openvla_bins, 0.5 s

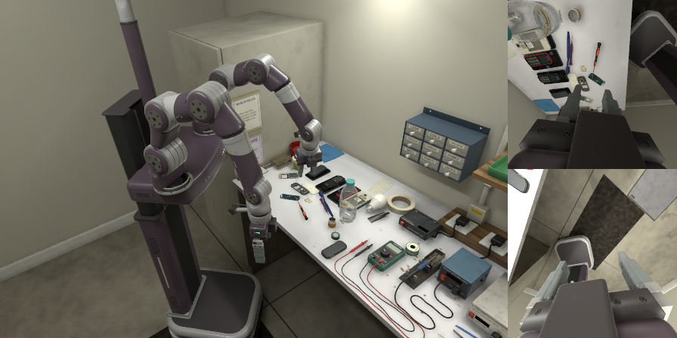R 30 243 1074, 9 82 56, -20 57 -80, 94. L 210 11 1362, 5 65 76, -98 19 -10, 41. Camera 1030, -9 -82 -56

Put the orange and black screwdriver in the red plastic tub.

131 157 148 128 128 128 255 131 157 148 128 128 128 111
